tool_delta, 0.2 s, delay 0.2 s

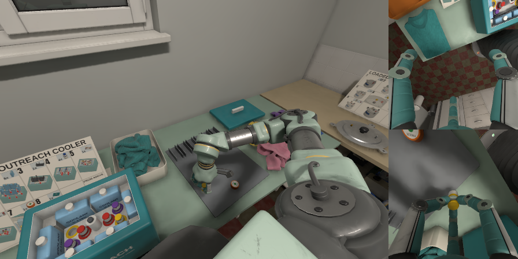R 41 629 363, -1 100 0, -69 0 -73, 15, tips 0 -16 146, 14 8 145, -13 7 145. L -605 189 -66, 0 100 0, 79 0 62, 142, tips 0 82 147, 71 -41 147, -71 -41 147. Base. Head -38 41. Camera 731, 0 66 75, 100 0 0

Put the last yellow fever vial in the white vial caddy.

R464579420498498500485t500511495i487491493m513492492 L501499501500500500500 B500500500 E501500
